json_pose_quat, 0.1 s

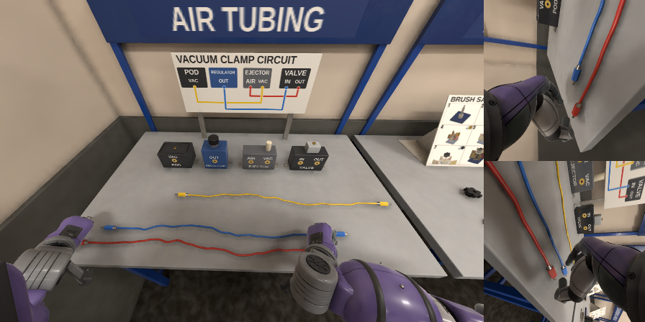R 291 -250 33, 1 -70 -71, 100 1 0, 17, tips 17 24 106, 17 69 108, 6 44 74, -10 40 66. L 289 514 33, 0 71 -70, -100 0 0, 17, tips 17 -25 106, 17 -70 108, 6 -44 75, -10 -40 66. Base. Head 2 45. Camera 130 3 542, 70 2 -71, 3 -100 0
{"right": {"position": [0.291, -0.250, 0.033], "rotation": [0.270, 0.651, 0.657, -0.268], "gripper": 0.017, "thumb": [0.017, 0.024, 0.106], "index": [0.017, 0.069, 0.108], "middle": [0.006, 0.044, 0.074], "ring": [-0.010, 0.040, 0.066]}, "left": {"position": [0.289, 0.514, 0.033], "rotation": [0.271, -0.654, 0.652, 0.273], "gripper": 0.017, "thumb": [0.017, -0.025, 0.106], "index": [0.017, -0.070, 0.108], "middle": [0.006, -0.044, 0.075], "ring": [-0.010, -0.040, 0.066]}, "base": [0.000, 0.000, 0.000], "head": [0.031, 0.789]}

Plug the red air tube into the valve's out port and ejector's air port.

{"right": {"position": [0.291, -0.250, 0.032], "thumb": [0.017, 0.023, 0.106], "index": [0.017, 0.069, 0.107], "middle": [0.006, 0.044, 0.075], "ring": [-0.010, 0.040, 0.067]}, "left": {"position": [0.289, 0.514, 0.032], "rotation": [0.271, -0.654, 0.652, 0.272]}}
